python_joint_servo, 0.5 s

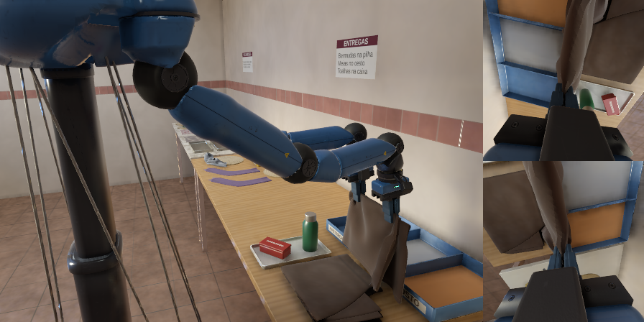R joints -12 48 47 -2 -88 -78, 712 -86 261, 14 -1 -99, 99 0 14, 9. L joints -13 49 47 -2 -88 -77, 713 76 264, 14 0 -99, -99 0 -14, 8. Torso joints 836. Base. Camera 34 -865 720, 26 93 -28, 96 -28 -4
right.servo_j([-0.214, 0.845, 0.828, -0.034, -1.541, -1.353])
right.gripper.move(0.009)
left.servo_j([-0.227, 0.851, 0.826, -0.030, -1.537, -1.349])
left.gripper.move(0.008)
torso.move(0.836)
base.move(0.000, 0.000, 0.000)

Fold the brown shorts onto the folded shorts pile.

right.servo_j([-0.218, 0.766, 0.889, -0.039, -1.493, -1.348])
right.gripper.move(0.005)
left.servo_j([-0.237, 0.773, 0.888, -0.041, -1.491, -1.339])
left.gripper.move(0.005)
